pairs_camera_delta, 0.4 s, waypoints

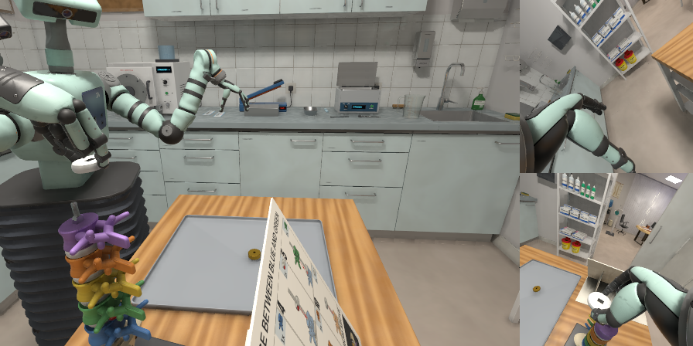R -197 -17 337, 12 70 70, 95 13 -29, 15, tips 13 20 104, 12 59 105, 5 38 53. L -100 -247 1146, 1 93 37, -98 8 -17, 81, tips 13 10 103, 18 -89 104, 3 -90 105. Base. Camera 1305, -1 -93 -37

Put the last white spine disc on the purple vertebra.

R: position x=-10 y=+27 z=-24 rotation rx=+0.0 ry=-1.4 rz=-0.5 grip=-15 thumb thumb_x=+0 thumb_y=+9 thumb_z=-2 index index_x=+1 index_y=-9 index_z=-2 middle middle_x=+0 middle_y=+0 middle_z=+1 | L: position x=+0 y=+0 z=+0 | base forward=+0 left=+0 turn_left=+0.0
